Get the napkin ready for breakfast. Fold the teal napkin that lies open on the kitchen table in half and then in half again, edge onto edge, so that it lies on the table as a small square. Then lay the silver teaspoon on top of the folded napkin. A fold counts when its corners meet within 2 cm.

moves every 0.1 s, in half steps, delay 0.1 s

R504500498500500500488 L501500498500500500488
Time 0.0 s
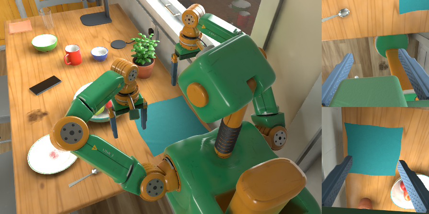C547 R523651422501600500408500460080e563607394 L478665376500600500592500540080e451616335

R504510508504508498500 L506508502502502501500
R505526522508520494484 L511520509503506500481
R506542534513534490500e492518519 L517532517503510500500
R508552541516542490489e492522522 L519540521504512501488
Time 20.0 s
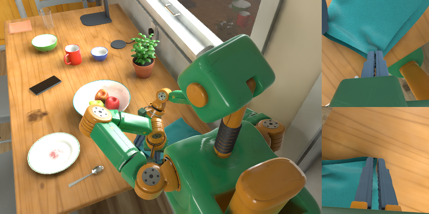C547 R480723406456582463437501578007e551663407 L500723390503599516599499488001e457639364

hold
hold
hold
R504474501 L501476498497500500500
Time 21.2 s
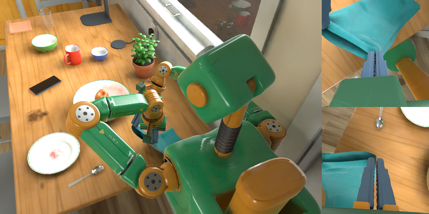C547 R478691407455582464437499577004e552648410 L497691389504598517600498490001e454625352

R476410479501502511500 L476410482508496499500
R468410473501504514500 L473412477508496499500
R465414470501506517500 L470416474508496499500
R466418472503506518500 L467420477508496499500
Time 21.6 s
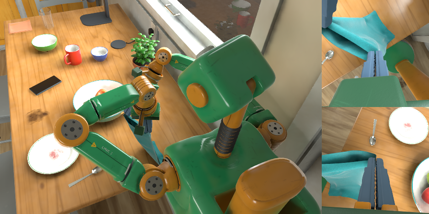C547 R472672403447578467439493579002e551639407 L491672385505597524600497493001e451620340

R471430481503504515500 L472432484507496501500
R498480506502500507500 L499482510500496503500
R526534535501498496500 L530536536493498505500e524482549
R546562554502498491500 L547564553492502504500e530488567
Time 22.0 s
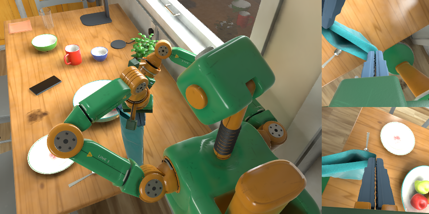C547 R468664401442575469441487580002e549634405 L488664384503596526600498496001e450619334

R550568556504500493500 L550566556e527500565
R548568549504500493500 L548566551500500497500
R548566546504500493500 L546566547501500498500
R546564547505500494500 L545566549
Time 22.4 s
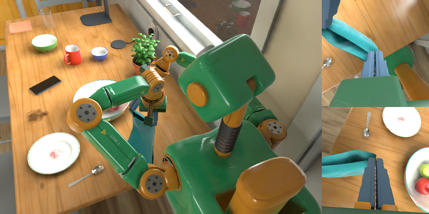C547 R478678413446578469440489579002e555641410 L498678396502598522600499495001e456618349

R548566551505502494500 L547566550503502497500
R548566551505502494500 L548566551
R547566550505500494500 L548566551
R546564547504500495500 L547564550
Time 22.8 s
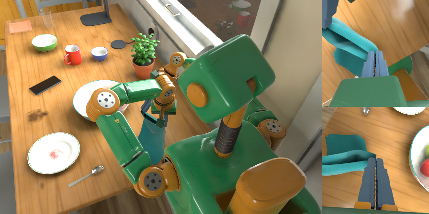C547 R487692424448581472440489579002e561647413 L507692407503598521600498495001e464623363

R545560546504502495500 L544560548e546536544
R537550540505502497500 L537552540e540532534
R529540527505502497500 L528540532504502498500e530532526
R517522514 L517522517e515520513
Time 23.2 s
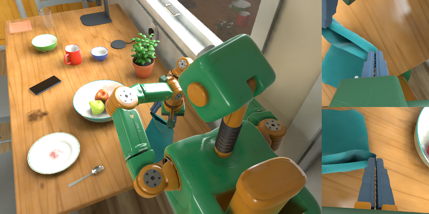C547 R495703433450582474440489579002e562653414 L515703416504598522600497495001e474630373

R506508502501500498500 L506508505503500497500e505508504
hold
hold
L500500497
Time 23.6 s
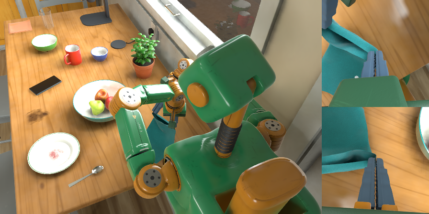C547 R497706436451583475440489579002e562654413 L517706418505597523600496494001e476632374

hold
R507500504504502495500 L506500505504500498500
R520500517512504486500 L519502518509502492500
R530502526517504480500 L529504527513502488500
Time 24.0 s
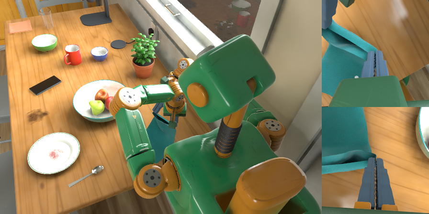C547 R498706437453585477440488579002e562654413 L518706420506597525600495494001e476632374

R535502530519504477500 L534502531517502486500
R534502528519504477500 L532502530517502486500
R528502526518504479500 L528502526516502487500
R520502517513502485500 L519500518512502492500
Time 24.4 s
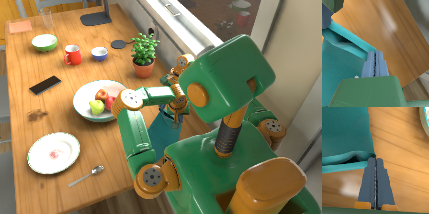C547 R505707444466594490441487579002e562650413 L524707426516593534599486492001e477635375

L509500508
hold
hold
hold
hold
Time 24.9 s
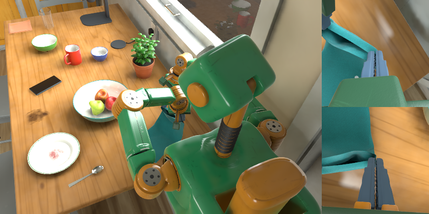C547 R506707446471595494440487579002e560649413 L526707428518591538598484490001e478636376

hold
L497500497
R500500494
hold
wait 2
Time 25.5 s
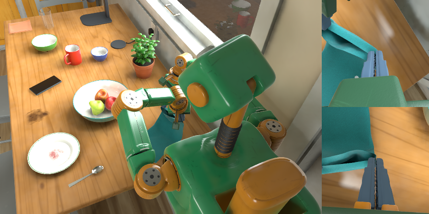C547 R506707446471595494440487579002e560649413 L526707428518591538598484491001e478636376

R488480480496502505500 L486480480497502503500
R473462461492502506500 L468464460493502505500
R460456445489500509500 L457460442492502506500
R451466437488500511500e495484496 L449470436491504508500
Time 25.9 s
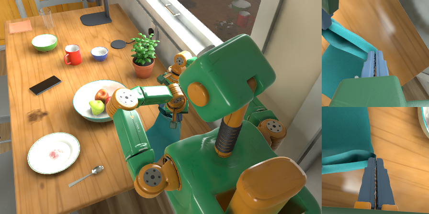C547 R502702441468594491442488580002e561647413 L522702423516592536599486490001e474633373

R448486435490502512500 L446490433491504508500
R446508433490502512500 L446510433491504508500
R451532437488500511500 L448532438491502508500
R456548444488500511500 L454548443491502508500
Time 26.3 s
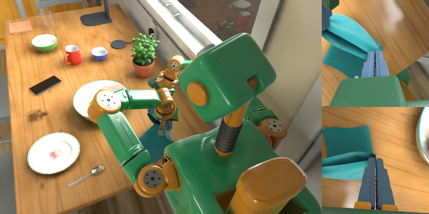C547 R491701428461591484443489582002e560646413 L511701410513594531599491487001e464628366

R459558449491502511500 L460558448491504511500
R464564453490502512500 L465562452491504511500
R470566458490500512500 L470564458491504511500
R473566464490502512500 L474562462491502508500e496526505
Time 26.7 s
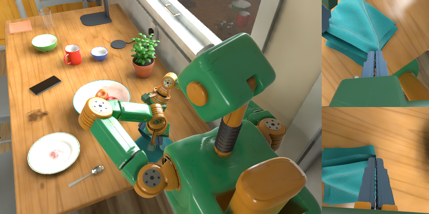C547 R482713417454586477444492583002e557654412 L502713400508596525599496486001e459632363

R479556472492502509500 L479552469492502506500
R486542480494502508500 L484538479495502506500
R493522489 L492520488
L500506494
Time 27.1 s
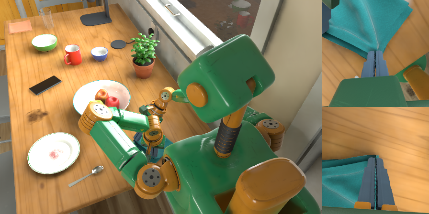C547 R478724412449581473446494584002e555663409 L498724395504598521599500484001e458637364

hold
hold
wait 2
R503498500 L503500500
hold
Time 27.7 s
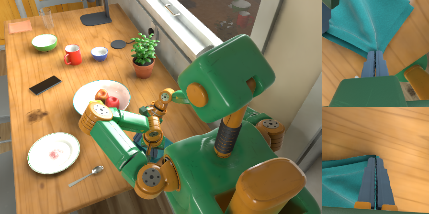C547 R478724412449581473446494584002e555664408 L498724395504598521599500484001e458637364

R503498500 L504500498
hold
hold
hold
R498512496 L497512495
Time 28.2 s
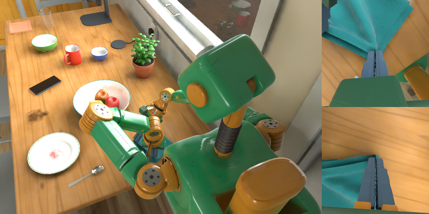C547 R478724412449582473446494584002e555664408 L498724395503598521599500484001e458637364

R492526494502500501500 L492524494
R494528495 L492528494e491530498
R497522497 L497524495e491532498
R501514498 L501518496e499524502
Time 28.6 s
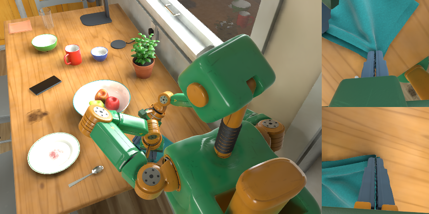C547 R477728412449581473446493584002e553666406 L497728394504598521599500484001e457641364

R503506500502500501510 L503514497e500512503
R502502501 L503508500e503510503
R499500502500500500518 L503504500500500500514
R497498503
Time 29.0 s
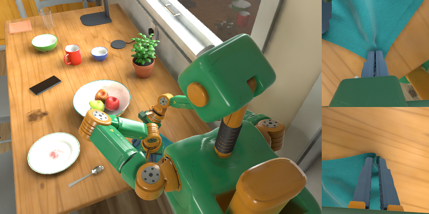C547 R477730412448581473445493583012e551667405 L497731394503598521599500484001e457644364

R499498504500500500510 L501502498500498500517
R500498503 L501502498
R499498502 L501502498500500500508
hold
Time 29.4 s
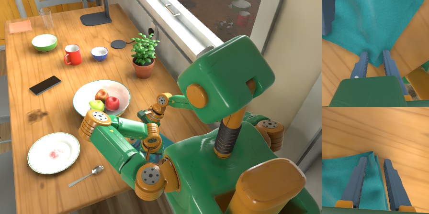C547 R476730413448581473445493583030e549667404 L497731394503598521599500485025e456644364

hold
R504500498 L501496498
R504500498500500500503 L501490498
R503488497 L503480500
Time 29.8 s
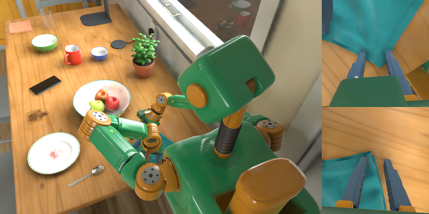C547 R475730413448581473445493583030e549667404 L496731394504598521599500485033e456644364

R503470497 L503470500
R504450498 L501452498
R503442497 L501444498
R503460497 L501462498
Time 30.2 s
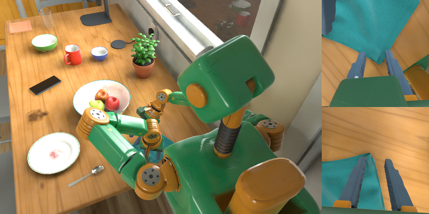C547 R475724414449581473445493583033e551664406 L496724394504598521599500485033e456639362

L503486500
R503498497500500500500
hold
hold
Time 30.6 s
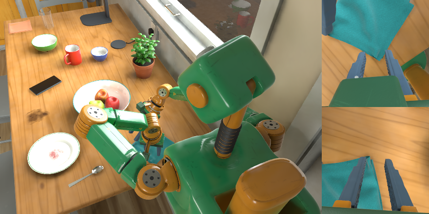C547 R475719413449582473445493583033e552662408 L497719394503598521599500485033e455636361

hold
hold
hold
L501500498
R503498497
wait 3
R508486509503502500500 L497490497497484497500
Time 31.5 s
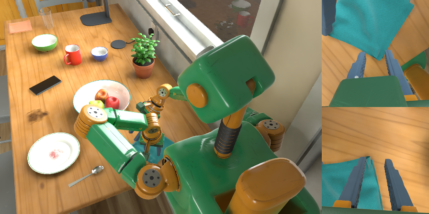C547 R475719413449582473445493583033e552662408 L497719394503598521599500485033e455636361

R514470520505502497500 L493480496497468495500
R518458528508502494500 L487474494496456492500
R518454534510504495500 L481474492493448489497
R520454535510504495500 L474476491493446489500
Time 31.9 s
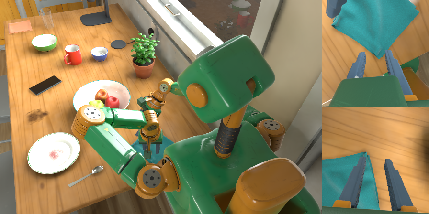C547 R477714417450584477446491584033e553658409 L495716394503598519600496504033e454635359

R521456534508504494500 L467478490492444491500e482490472
R522458532508504494500 L462482486492444491500e482494469
R521460531510504495500 L459486486492444491500e479496463
R521464531510504495500 L453488484492444491500
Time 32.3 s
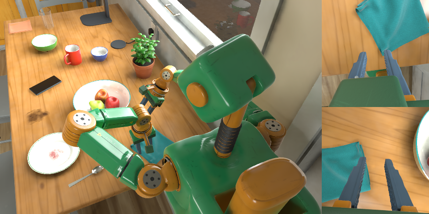C547 R481705425453587484448488585033e555651411 L488711392505599515589489544030e449633352

R522466529508504494500 L449490483492444491500
R524470528508502494500 L447494482494444492500
R522470527510502495500 L443496481494444492500
R523472525510504495500 L440498481492444491500
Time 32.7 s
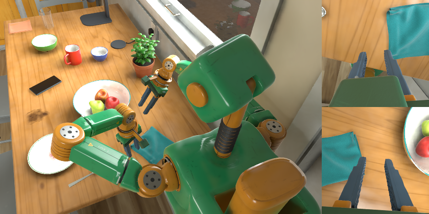C547 R485697432457590490450485585033e555646411 L477709388507599512563486577030e444635342

R525474526507504495500 L439500479492444491500
R525474526507504495500 L436502480492444491500
R525474524507502495500 L436506480492446494500
R526474525508504494500 L437510478492444494500
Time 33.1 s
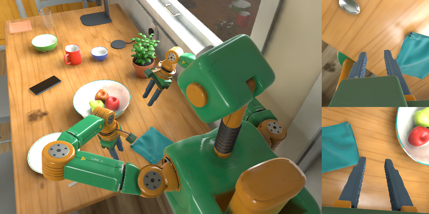C547 R490692438460591496451482585033e556642411 L464709385511599511525486596030e441638331

R526474525508504494500 L439512479492444494500e495526472
R526472525510504495500 L437516478491444492500
R526474525510502495500 L437522478491444492500
R529476525508502494500 L442526482492446494500
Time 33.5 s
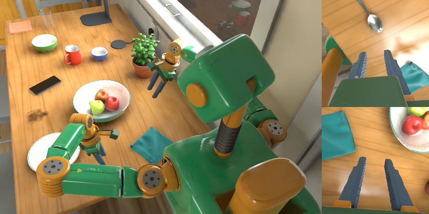C547 R494686444463593503453479586033e555638410 L450711380515598510484492598030e440643324

R527476523507504495500 L446532483494450495500
R524480518507504495500 L458532485495460496500
R521486512505502497500 L471526488497470497500
R515492504 L485514493497482500500
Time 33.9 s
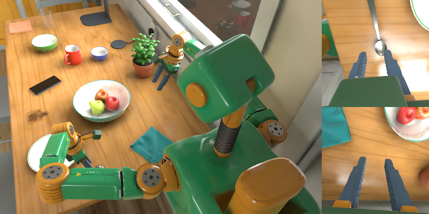C547 R499681450467594508454476585033e554635409 L439717377518598511450499587030e440646322

hold
hold
hold
hold
